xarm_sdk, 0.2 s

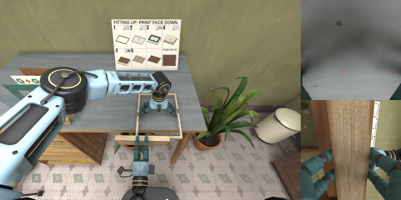R 335 35 868, 100 -2 1, -1 1 100, 47, tips 19 -31 131, 19 32 131, -19 32 131, -19 -31 130. L 487 -38 863, 1 1 -100, 0 -100 -1, 112, tips 18 91 116, 19 -86 119, -19 -87 119, -19 91 115. Base. Head 0 51. Camera 126 0 1431, 62 0 -78, 0 -100 0
right.set_servo_cartesian([334.6, 34.7, 867.8, 89.6, 0.4, 89.0])
right.set_gripper_position(360)
right.move_thumb(18.8, -31.3, 130.6)
right.move_index(18.6, 32.2, 130.9)
right.move_middle(-18.6, 32.2, 130.7)
right.move_ring(-18.6, -31.3, 130.4)
left.set_servo_cartesian([487.1, -37.7, 862.9, -179.7, -0.3, 0.1])
left.set_gripper_position(850)
left.move_thumb(18.3, 91.3, 115.6)
left.move_index(18.6, -86.4, 118.8)
left.move_middle(-18.6, -86.7, 118.6)
left.move_ring(-18.6, 91.0, 115.5)
base.move(0.0, 0.0, 0.0)
head.move(-0.1, 51.5)

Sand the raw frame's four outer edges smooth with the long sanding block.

right.set_servo_cartesian([337.2, 36.4, 868.2, 89.7, 0.3, 89.4])
right.set_gripper_position(247)
right.move_thumb(18.9, -9.4, 124.6)
right.move_index(17.6, -1.8, 118.9)
right.move_middle(-17.6, -1.8, 118.8)
right.move_ring(-19.6, 2.8, 117.4)
left.set_servo_cartesian([484.5, -37.4, 855.9, -179.4, -0.1, -0.1])
left.move_thumb(17.2, 114.2, 83.6)
left.move_index(18.6, -117.9, 71.5)
left.move_middle(-18.6, -118.0, 71.6)
left.move_ring(-18.6, 116.9, 74.5)
base.move(0.0, 0.1, 0.0)
head.move(-0.3, 51.3)
